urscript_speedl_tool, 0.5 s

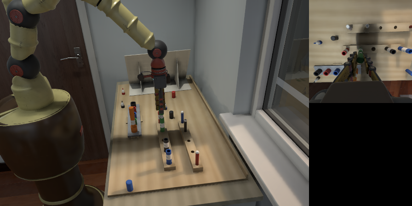R -8 566 944, 0 100 0, 11 0 -99, 22. Base. Camera 732, -3 49 87, 100 7 0

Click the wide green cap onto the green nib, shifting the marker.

speedl(in_tool([0.000, 0.000, 0.023, 0.00, 0.00, 0.00]), a=5)
rq_move(232)
set_base([0.000, 0.000, 0.000])
